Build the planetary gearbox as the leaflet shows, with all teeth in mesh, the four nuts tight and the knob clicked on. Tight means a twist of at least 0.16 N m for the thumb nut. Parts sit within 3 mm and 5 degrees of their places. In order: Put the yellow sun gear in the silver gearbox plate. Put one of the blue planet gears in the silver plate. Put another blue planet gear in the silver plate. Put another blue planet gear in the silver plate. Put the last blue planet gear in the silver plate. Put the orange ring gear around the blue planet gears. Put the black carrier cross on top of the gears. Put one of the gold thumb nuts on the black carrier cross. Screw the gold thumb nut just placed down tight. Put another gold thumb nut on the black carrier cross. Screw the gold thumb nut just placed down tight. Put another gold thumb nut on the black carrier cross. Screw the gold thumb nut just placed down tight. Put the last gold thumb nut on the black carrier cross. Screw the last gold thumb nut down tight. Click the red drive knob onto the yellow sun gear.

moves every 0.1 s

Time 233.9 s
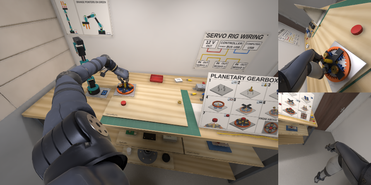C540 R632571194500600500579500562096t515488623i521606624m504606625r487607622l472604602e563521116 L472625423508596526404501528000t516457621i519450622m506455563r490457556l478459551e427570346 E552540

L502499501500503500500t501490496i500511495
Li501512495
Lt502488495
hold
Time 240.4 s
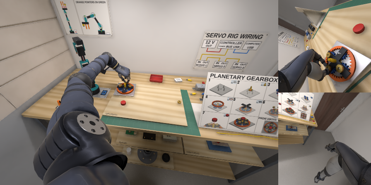C540 R632571195500600500579500562096t515488623i521606624m504606625r487607622l472604602e563521117 L474623427508597524404501529004t515467623i516439624m506457569r490459561l478460556e434573349 E552540

L500507501488471503500t500513502i498485502m500500505
L500505502491464502500t501509501i499494501m500499503r500500502
L501500501497463500500t500502500i499500500m500500502
L501498499500463500500t500498500i500502500r500500502l500500501
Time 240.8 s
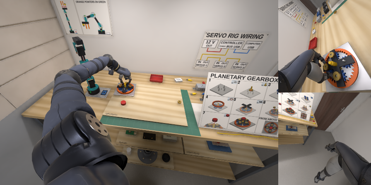C540 R632571194500600500579500562096t515488623i521606624m504606625r487607622l472604602e563521116 L473625426497599515401499484020t515478624i515430626m506457573r490459564l479461559e425567345 E552540

L502498499500463500500m500500501r500500502
L502499500501466500500
L501500501501468500500r500501501
L501500501501477499500
